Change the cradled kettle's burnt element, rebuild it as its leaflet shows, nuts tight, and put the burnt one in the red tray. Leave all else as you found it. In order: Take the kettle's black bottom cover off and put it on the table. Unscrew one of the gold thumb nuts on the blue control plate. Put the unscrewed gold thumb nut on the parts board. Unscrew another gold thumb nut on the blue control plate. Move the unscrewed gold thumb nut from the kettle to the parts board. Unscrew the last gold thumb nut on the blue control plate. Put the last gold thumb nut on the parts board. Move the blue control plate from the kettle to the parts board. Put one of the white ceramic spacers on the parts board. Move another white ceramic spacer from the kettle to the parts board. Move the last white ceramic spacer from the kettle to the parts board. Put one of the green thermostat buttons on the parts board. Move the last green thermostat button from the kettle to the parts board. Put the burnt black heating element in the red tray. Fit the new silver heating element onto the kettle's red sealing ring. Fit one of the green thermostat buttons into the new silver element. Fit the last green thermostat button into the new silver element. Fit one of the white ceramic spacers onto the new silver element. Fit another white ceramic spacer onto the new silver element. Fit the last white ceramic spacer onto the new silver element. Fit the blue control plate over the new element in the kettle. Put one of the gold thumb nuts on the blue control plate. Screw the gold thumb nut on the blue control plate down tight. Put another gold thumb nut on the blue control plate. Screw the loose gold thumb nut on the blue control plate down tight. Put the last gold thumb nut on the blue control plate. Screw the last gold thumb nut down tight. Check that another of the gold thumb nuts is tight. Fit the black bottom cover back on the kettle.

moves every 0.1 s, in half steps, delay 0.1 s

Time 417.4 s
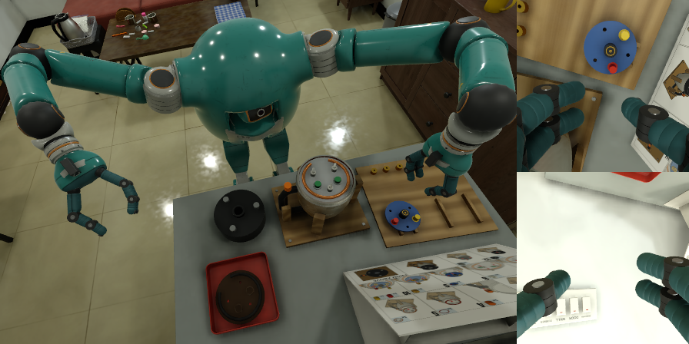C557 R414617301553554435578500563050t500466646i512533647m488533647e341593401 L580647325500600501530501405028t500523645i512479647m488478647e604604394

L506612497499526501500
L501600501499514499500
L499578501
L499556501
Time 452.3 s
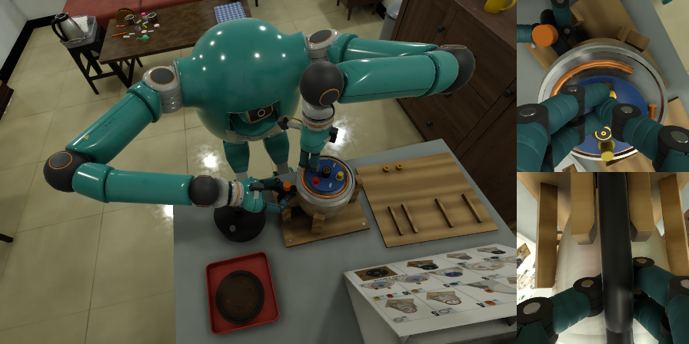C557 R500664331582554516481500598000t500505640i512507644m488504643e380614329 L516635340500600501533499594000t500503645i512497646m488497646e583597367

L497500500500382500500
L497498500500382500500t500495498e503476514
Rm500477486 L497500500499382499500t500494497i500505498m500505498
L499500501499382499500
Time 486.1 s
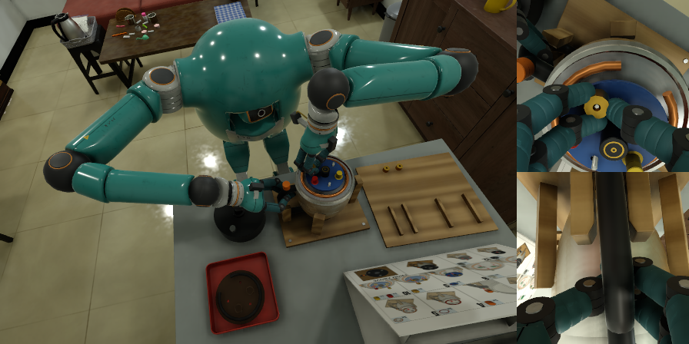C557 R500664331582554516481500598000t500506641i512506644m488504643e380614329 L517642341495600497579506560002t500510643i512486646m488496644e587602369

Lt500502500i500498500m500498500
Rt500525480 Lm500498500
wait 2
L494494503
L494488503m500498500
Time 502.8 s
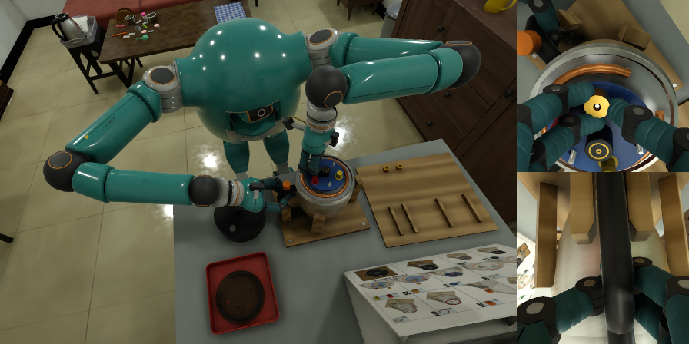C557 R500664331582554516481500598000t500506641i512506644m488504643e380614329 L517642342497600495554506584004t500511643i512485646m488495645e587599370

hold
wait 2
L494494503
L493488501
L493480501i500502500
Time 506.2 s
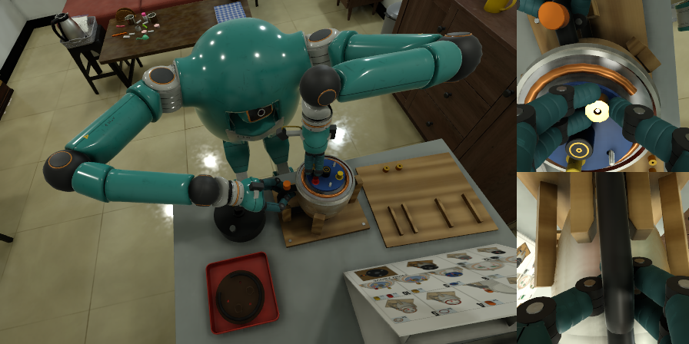C557 R500664331582554516481500598000t500506641i512506644m488504643e380614329 L516642342499600494509506599007t500512644i512490645m488485646e586594371

Lt500490496i500506498m500509497
Lt500497499i500502499m500503499
Lt500501500i500499500m500499500
Lt500502500i500498500m500498500
L499502499t500502500i500498500m500498500
Lm500498500
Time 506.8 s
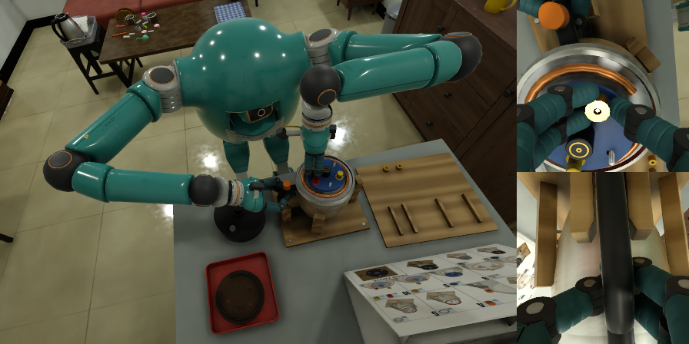C557 R501664331582554516481500598000t500506641i512506644m488504643e380614329 L516642342499600494509506599010t500513645i512489646m488484646e586594371

hold
L499500499t500501500m500497500
L501498499
L500500497t500501500
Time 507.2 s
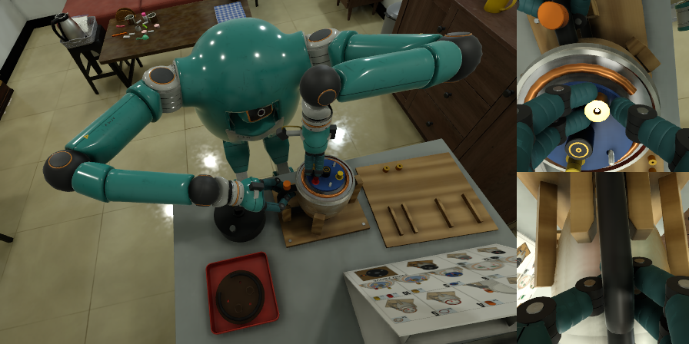C557 R500664331582554516481500598000t500506641i512506644m488504643e380614329 L516641342499600494509506599012t500515645i512488646m488483645e586594371

L500502497
Rm500475485 Lm500497501
Lt500498501i500502501m500496502
Lt500497501i500503501
Lt500497501
Lt500495500i500505500m500497501
Lt500501500i500506500
Li500507499
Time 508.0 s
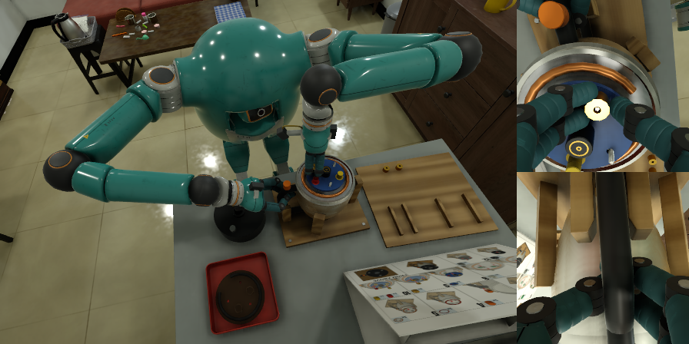C557 R500664331582554516481500598000t500506641i512506644m488504643e380614329 L516641342499600494509506599011t500513646i512489648m488482646e586594371

Lt500498499i500503499m500499500
Lt500491497i500506497m500503499
Lt500485494i500510495m500507498
Lt500483492i500513494m500510497
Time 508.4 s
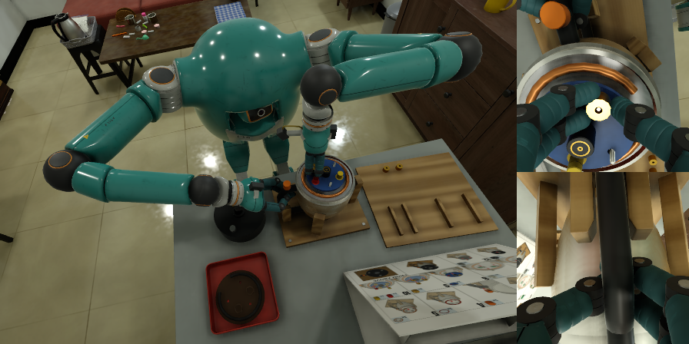C557 R500664331582554516481500598000t500506641i512506644m488504643e380614329 L516641342499600494509506599008t500512646i512490647m488484646e586595371

Lt500484493
Lt500488495i500509496m500507498
Lt500496499i500503499m500502499
Lt500501500i500499500m500499500
Lt500503500i500497500m500498500
Lt500504500i500496500m500496500
hold
Lt500503500
Lm500495501
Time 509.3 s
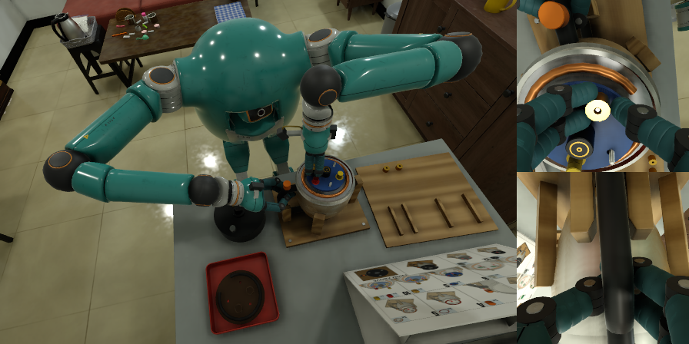C557 R500664331582554516481500598000t500506641i512506644m488504643e380614329 L516641342499600494509506599013t500515645i512487647m488483645e586595371

Li500498500
L501500499t500502501m500494501
L503498497
L501500499m500494501
L499502499t500499500
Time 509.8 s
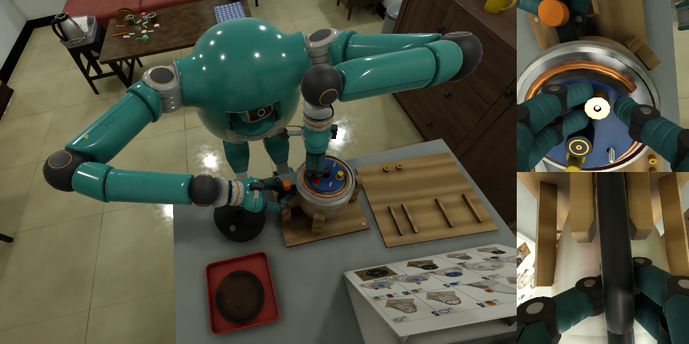C557 R501664331582554516481500598000t500506641i512506644m488504643e380614329 L517641342499600494509506599017t500517646i512484647m488481645e586595371

Li500502500
Lt500495500i500501500m500499502
Lt500494500m500501502
Lm500502502
Lt500499500m500504501
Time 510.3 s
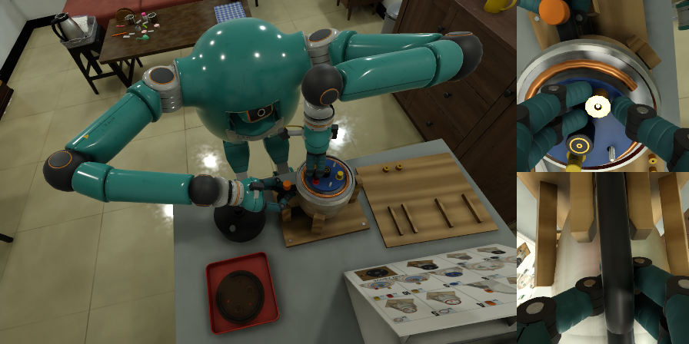C557 R501664331582554516481500598000t500506641i512506644m488504643e380614329 L517641342499600494509506599014t500514646i512484647m488481646e586595371

Rt500526478 Lm500505500
Lm500506499
Lm500506499
Lm500506499
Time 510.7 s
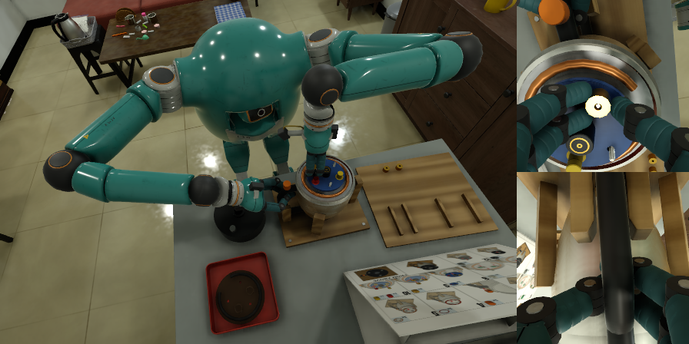C557 R501664331582554516481500598000t500506641i512506644m488504643e380614329 L517641342499600494509506599012t500514646i512484647m488485647e586595371

Lm500505500
Lt500504499i500500499m500496500
Lt500505499m500494499
Lt500506499i500499499m500493499
Lm500494500
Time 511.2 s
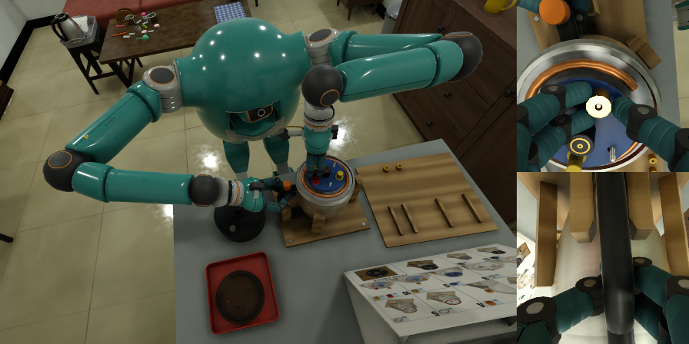C557 R501664331582554516481500598000t500506641i512506644m488504643e380614329 L517641342499600494509506599015t500517645i512483647m488485646e586595371

hold
L497498500i500501500m500498500
L496496499t500494498i500505498m500504499
L496498499t500488496i500509497m500509497
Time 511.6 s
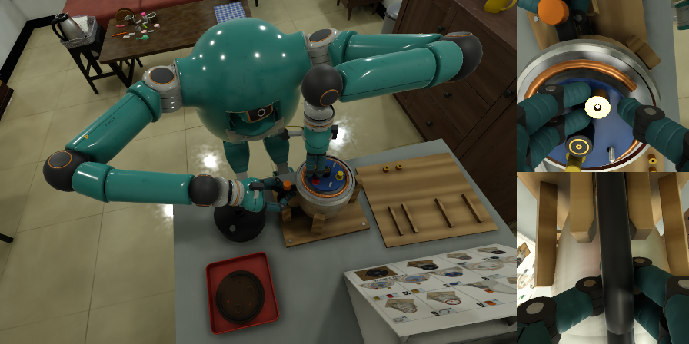C557 R501664331582554516481500598000t500506641i512506644m488504643e380614329 L517641342499600494509506599020t500520645i512483646m488483646e586595371

Lt500486495i500511496m500511497
L497498500
L497490500t500497500i500505499m500502500
L497482500t500499500i500503499m500500501
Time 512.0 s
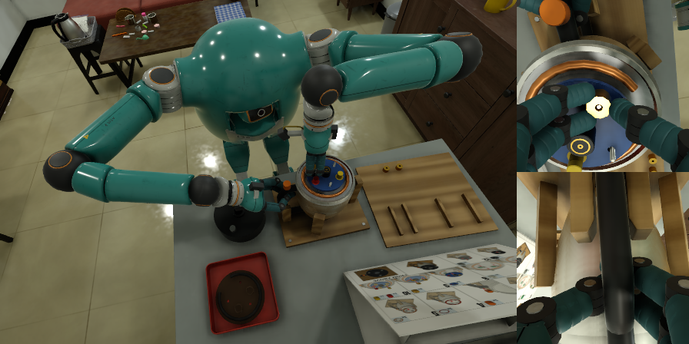C557 R501664331582554516481500598000t500506641i512506644m488504643e380614329 L517641342499600494509506599009t500513643i512486645m488488645e586595371

L497476500i500504499
L497484500t500499500i500502500
Lt500506502i500495502m500495501
Li500494502m500495501
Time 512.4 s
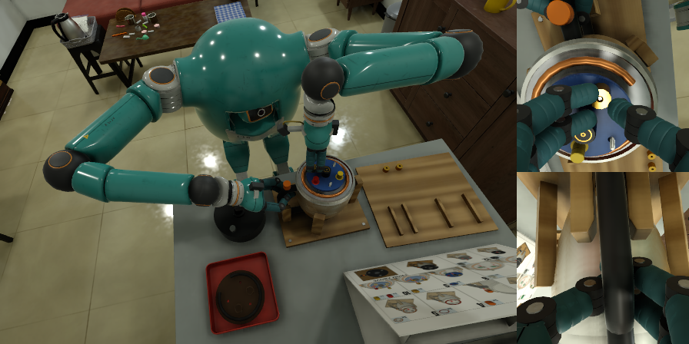C557 R501664331582554516481500598000t500506641i512506644m488504643e380614329 L517637342499600494509506599007t500512643i512489645m488488645e585593371

Lt500505502
hold
hold
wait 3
L496488496
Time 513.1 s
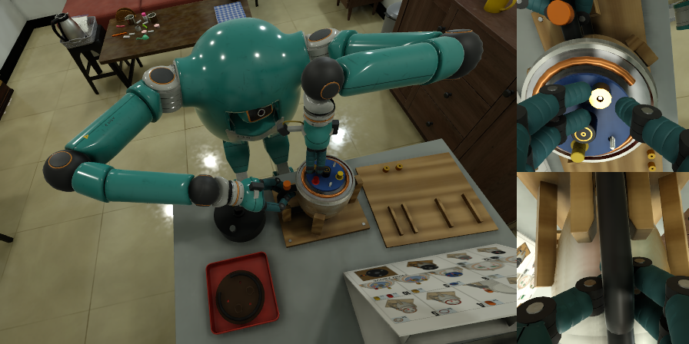C557 R501664331582554516481500598000t500506641i512506644m488504643e380614329 L517637342499600494509506599018t500518645i512483647m488483646e585593371

L496478493
L497482494
L497494497
hold
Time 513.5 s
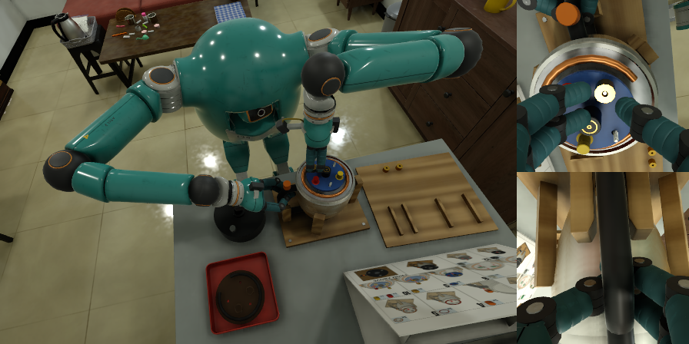C557 R501664331582554516481500598000t500506641i512506644m488504643e380614329 L516634341499600494509506599018t500518645i512483647m488483646e585592371

hold
L496514504
L494528508501500499500
L496534504
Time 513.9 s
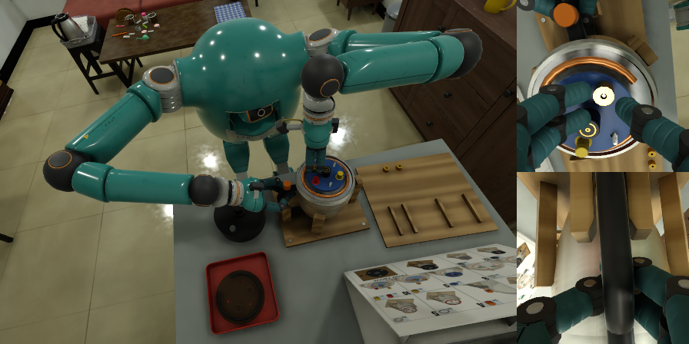C557 R501664331582554516481500598000t500506641i512506644m488504643e380614329 L516637342500600494509506599018t500518645i512483647m488483646e585593370

L496530501
L497518500
hold
hold
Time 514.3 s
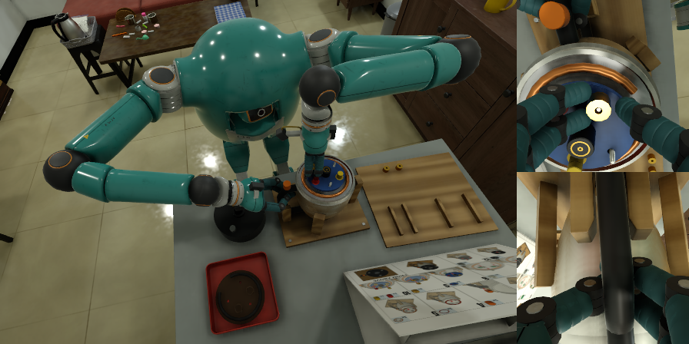C557 R501664331582554516481500598000t500506641i512506644m488504643e380614329 L516641342500600494509506599017t500518645i512483647m488484646e585595370

Lt500496500i500504500
Lt500495500i500505500
Lt500495500i500505500
Lt500495500i500505500
Lt500499500i500501500
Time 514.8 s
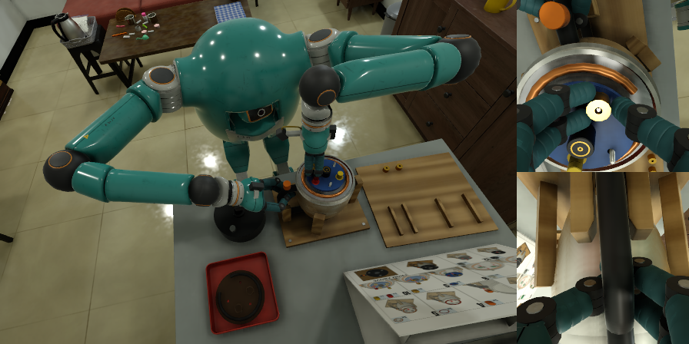C557 R501664331582554516481500598000t500506641i512506644m488504643e380614329 L516641342500600494509506599011t500514646i512487647m488484646e585595370

Lt500494497i500504498m500504499
Lt500489495i500508496m500509497
Lt500485493i500511495m500511496
Li500509496
L499502499m500511496
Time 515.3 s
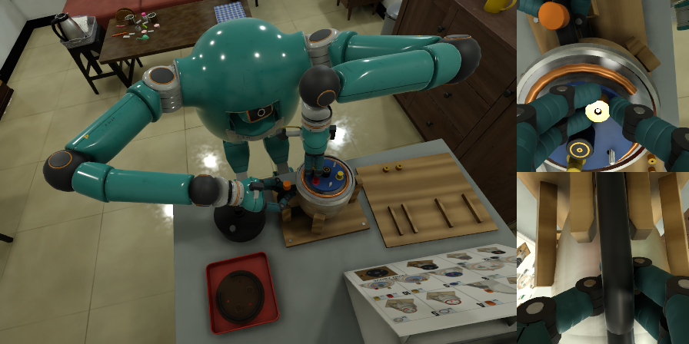C557 R501664331582554516481500598000t500506641i512506644m488504643e380614329 L516641342500600494509506599007t500512645i512491645m488485646e585595370

Li500507498
Lt500483491i500509496m500514494
Lt500472483i500518491m500523489
L499502499501504501500t500465476i500524487m500529485e501496504
L499500499501522501500m500530485
L500500500500544500500i500521488
L499502499501556499500i500514492m500530485
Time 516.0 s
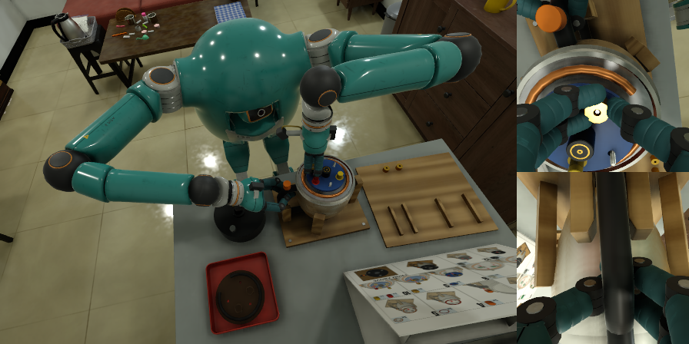C557 R500664331582554516481500598000t500506641i512506644m488504643e380614329 L516641342499600495520505598000t500509644i512504639m488484646e586596371

L496502496501554499500t500468478i500511494m500532483
L494502497501534501500
Lt500471480i500510494m500532483
hold
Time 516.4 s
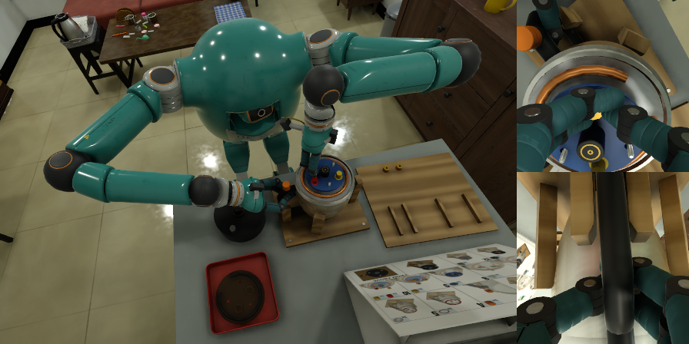C557 R500664331582554516481500598000t500506641i512506644m488504643e380614329 L517641342498600495548505588000t500507643i512507638m488485646e587598370

hold
L493502496t500475484i500506496m500527487
L497500494t500480489i500502499m500523490
L497498494t500485493i500498502m500518493
L494496494t500491496i500494503m500514495
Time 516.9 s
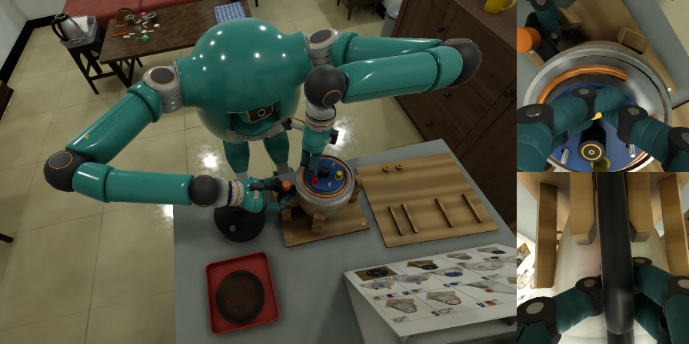C557 R500664331583554516481500598000t500506641i512506644m488504643e380614329 L517641342497600495548505587000t500507643i512507639m488486646e587598371

L494490494t500496499i500490505m500509497
L496486496t500497499i500489505m500508497
L494478497t500498499i500489505m500507497e493484501
L494472497t500498499i500489505m500506498e494482503
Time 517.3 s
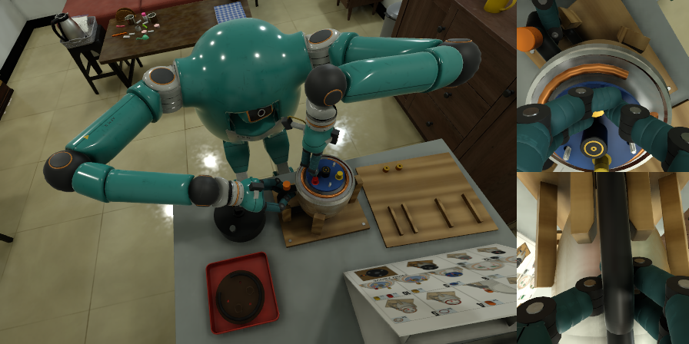C557 R500664331582554516481500598000t500506641i512506644m488504643e380614329 L517640342497600496548505587000t500509645i512504640m488485646e587597370

L496478499t500496499
L497494500t500499500m500499501
Lt500501502i500499503m500498503
Lt500499502i500501502m500500502
